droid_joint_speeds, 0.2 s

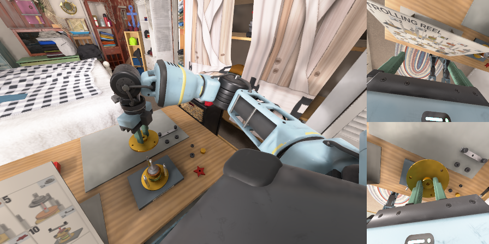R joints 117 35 -79 100 -89 101 35, 510 -156 180, 2 0 -100, 50 -87 1, 27. L joints 4 137 40 105 133 -86 40, 436 283 338, 0 0 -100, 0 -100 0, 110. Torso joints 408. Base. Head -42 39. Camera 177 -57 505, 58 -52 -63, -66 -75 0

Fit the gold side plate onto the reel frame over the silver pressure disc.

[0.02, 0.10, 0.00, 0.73, 0.16, -0.02, 1.00, 0.84, 0.01, 0.00, 0.00, 0.00, 0.00, 0.00, 0.00, 0.00, -0.001, 0.000, 0.000, 0.00, 0.00, 0.00]
